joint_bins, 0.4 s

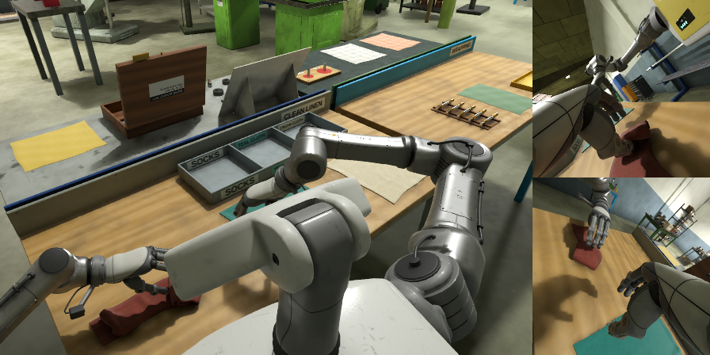R joints 64 72 -54 118 -93 58 -172, 512 -150 113, 0 0 -100, 61 79 0, 59, tips 12 13 134, 25 88 136, 7 88 135, -12 89 131. L joints 37 59 -36 119 129 -50 -59, 488 86 60, -8 -61 -79, 10 78 -61, 46, tips 13 -20 134, 25 -82 136, 6 -83 135, -11 -83 131. Torso joints 654. Base. Camera -125 123 755, 74 -34 -58, -43 -90 -1

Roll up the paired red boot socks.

128 128 128 128 128 128 128 146 128 128 128 128 128 128 128 128 128 128 128 128 158 137 108 138 106 122 157 158 127 132 128 128 124 128 128 124 128 128 124 128 129 128 128 128
